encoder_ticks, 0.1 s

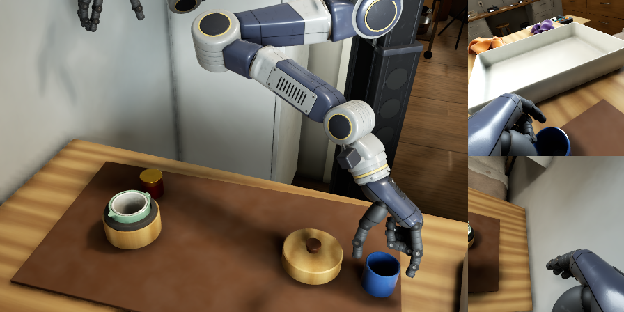R joints 4 77 -37 83 43 -101 24, 555 10 310, 2 7 -100, 90 44 5, 96, tips 15 -12 123, 21 106 124, 4 106 125, -13 107 122, -28 104 102. L joints -1 79 111 117 -58 -35 18, 195 578 69, 27 30 -92, 74 -67 0, 49, tips 15 -3 124, 15 -90 126, 6 -44 75, -10 -40 66, -22 -39 60. Torso joints 585. Camera 583 1025 676, -22 -78 -59, -96 27 0
2096,2923,1628,2989,2532,898,2320,96,15,-12,123,21,106,124,4,106,125,-13,107,122,-28,104,102,2033,2948,3312,3381,1392,1651,2254,49,15,-3,124,15,-90,126,6,-44,75,-10,-40,66,-22,-39,60,585

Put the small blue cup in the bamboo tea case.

2096,2923,1628,2990,2532,898,2320,96,15,-12,123,21,106,124,4,106,125,-13,107,122,-28,104,102,2030,2940,3318,3378,1401,1653,2255,49,15,-3,124,15,-90,126,6,-43,74,-10,-40,66,-21,-39,59,585
